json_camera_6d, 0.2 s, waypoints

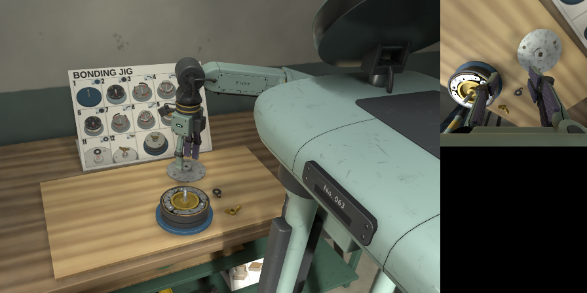R -96 31 1114, -8 85 51, 42 -44 79, 57. Base. Camera 726, 8 -85 -52
{"arm": {"position": [-0.096, 0.031, 1.114], "rotation": [-0.902, -0.284, 0.325, 0.423, -0.437, 0.794], "gripper": 0.057}, "base": [0.000, 0.000, 0.000]}

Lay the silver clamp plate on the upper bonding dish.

{"arm": {"position": [-0.098, 0.027, 1.161], "rotation": [-0.902, -0.284, 0.325, 0.424, -0.443, 0.790], "gripper": 0.053}, "base": [0.000, 0.000, 0.000]}
